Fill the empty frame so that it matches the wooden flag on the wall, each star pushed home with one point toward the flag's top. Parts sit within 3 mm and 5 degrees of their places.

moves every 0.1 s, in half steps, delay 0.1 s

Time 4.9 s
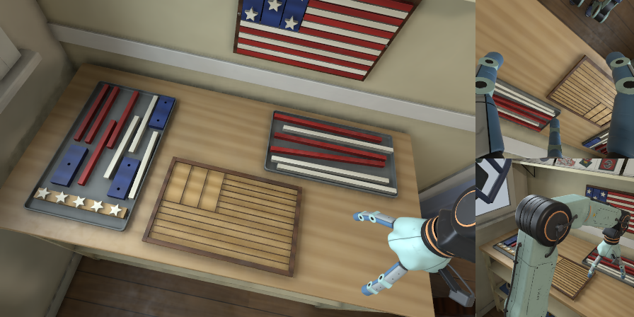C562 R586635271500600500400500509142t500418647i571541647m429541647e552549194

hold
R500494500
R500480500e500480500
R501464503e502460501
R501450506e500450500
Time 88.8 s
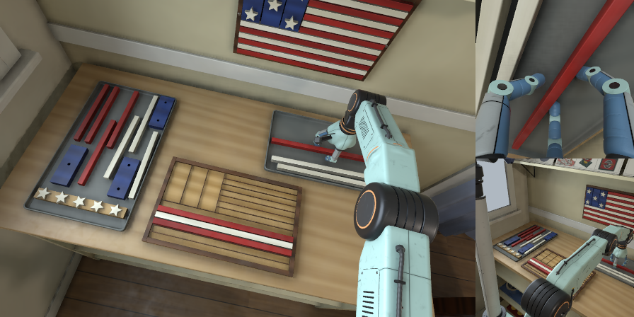C562 R597695364500600501518499598050t500476647i533518649m468519650e577608282

Ri490495498m510494497
Ri492496498m509495498
Ri494497499m505497499
hold
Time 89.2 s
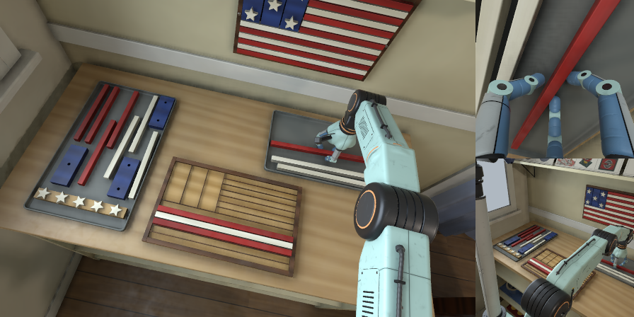C562 R597695364500600501518499598033t500476647i522513647m479512647e577608282

hold
Rt500505500i496498500m505497500
Ri495497500
Rt500505500
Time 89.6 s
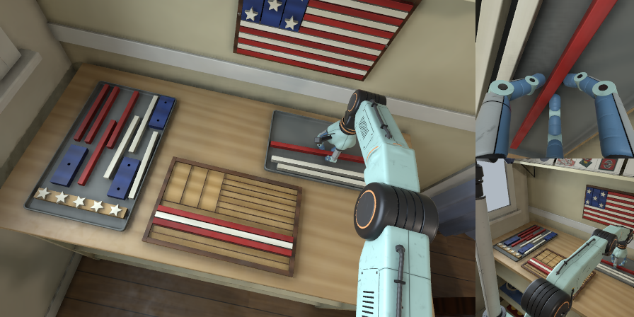C562 R597695364500600501518499598025t500479647i517510647m483510647e577608282

Rt500503499i496498498m504497498
Rt500508496i490494494m511493494
Rt500514493i485491490m517490489
Ri488492493m513491492
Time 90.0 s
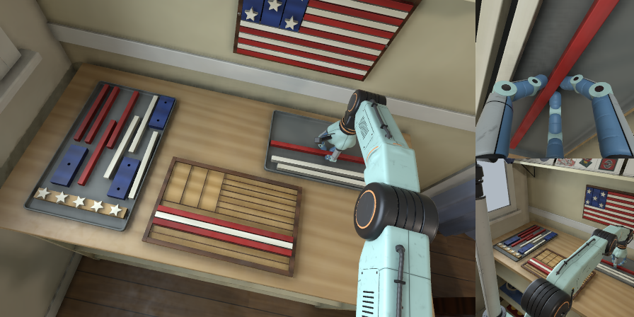C562 R597695364500600501518499598013t500481646i509508643m491508644e577608282

Rt500515492i492491494m508491494
Rt500514493i491491494m509490494
Rm509490493
Rt500514493
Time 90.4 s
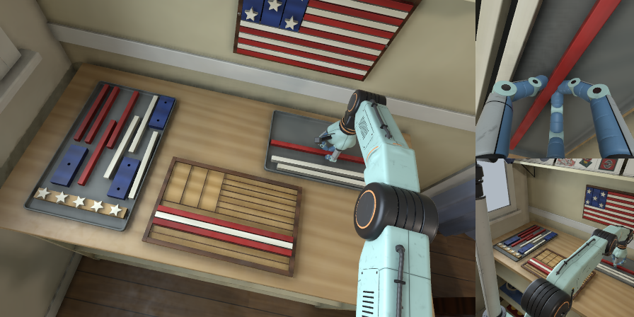C562 R597695364500600501518499598010t500481646i507508642m494508642e577608282

Ri492491494
R500494500m508491494
R500488500
R502484501t500513494i493492495m507491494
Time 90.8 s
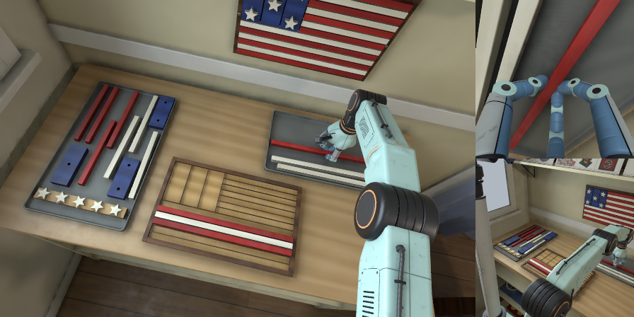C562 R597694364500600501518499598010t500481646i507508642m494508642e577607282

R500484500
R497478498
R493472496
R495480497i494492495
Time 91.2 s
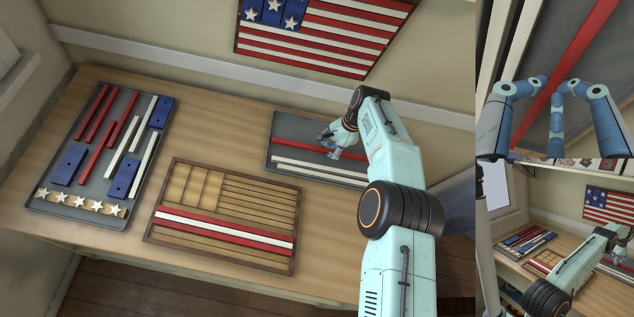C562 R597689364500600501518499598010t500481646i507508642m494508642e577603282

R498494499m506491495
hold
Rt500512494
R499498497
R489486491
